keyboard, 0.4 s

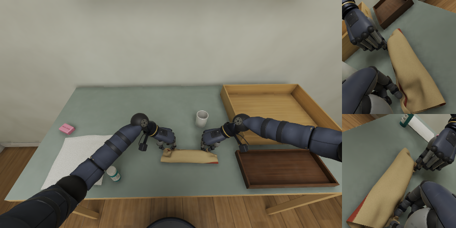R 180 660 347, -2 100 0, -100 -2 -2, 0, tips 16 36 123, 16 59 124, 7 44 67, -9 40 60, -21 40 54. L -18 659 355, 2 100 0, -100 2 -2, 16, tips 15 -25 124, 15 -68 125, 6 -44 75, -10 -40 66, -21 -39 60. Base. Head 0 49. Camera 674, 0 75 66, 100 0 0

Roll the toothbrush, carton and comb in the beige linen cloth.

R> a1 w1 z9 thumb 0 -5 0 index -1 5 1 middle 0 -2 4 ring 0 -2 4 little 0 -2 5 L> x16 thumb 1 -17 -5 index 2 16 -5 middle 0 0 -5 ring 0 0 -4 little 1 0 -3
